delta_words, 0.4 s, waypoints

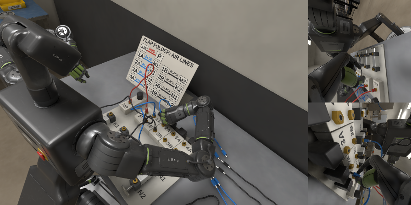R 87 749 635, -51 64 57, -74 0 -67, 0, tips 14 35 124, 17 55 124, 7 45 63, -10 43 56, -22 42 51. L -301 615 754, 61 79 -8, 13 0 99, 13, tips 15 -27 124, 15 -67 125, 6 -44 74, -10 -41 66, -21 -39 60. Base. Camera 826, 4 71 70, 100 -6 0

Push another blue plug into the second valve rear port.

R left 1 up 8 near 5 tipaway 4 cw 1 tipleft 3 close 1t502513495i501490496m500500500r500499500l500500500 L right 0 close 1t500500500i500500500m500500500r500500499l500500500 B500500500
